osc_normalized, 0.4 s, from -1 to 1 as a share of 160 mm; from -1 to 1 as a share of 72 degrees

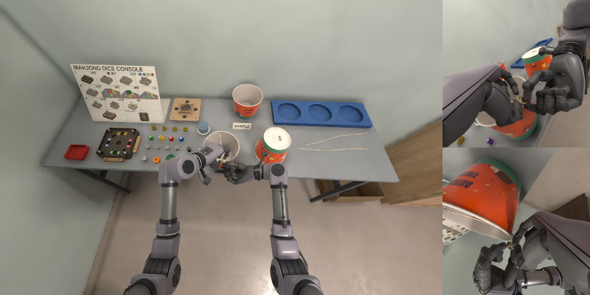R 487 -2 946, 23 91 36, -14 39 -91, 0, tips 14 42 108, 21 49 109, 5 44 64, -12 42 57, -28 39 52. L 511 -4 941, 11 -31 -94, -78 57 -28, 3, tips 15 -34 108, 22 -59 109, 5 -44 74, -11 -40 66, -27 -37 60. Base. Head 0 62. Camera 224 0 1596, 47 0 -88, 0 -100 0

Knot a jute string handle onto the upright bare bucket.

[0.000, 0.000, 0.000, 0.000, 0.000, 0.000, 1.00, 0.000, 0.000, 0.000, 0.000, 0.000, 0.000, 0.000, 0.000, 0.000, 0.000, 0.000, 0.000, 0.000, 0.000, 0.000, -0.006, 0.000, 0.000, 0.000, 0.000, 0.000, 1.00, 0.000, -0.022, 0.003, -0.001, 0.029, 0.003, 0.000, 0.000, 0.000, 0.000, 0.000, 0.000, 0.000, 0.000, 0.000, 0.000, 0.000, 0.000, 0.000, 0.000]
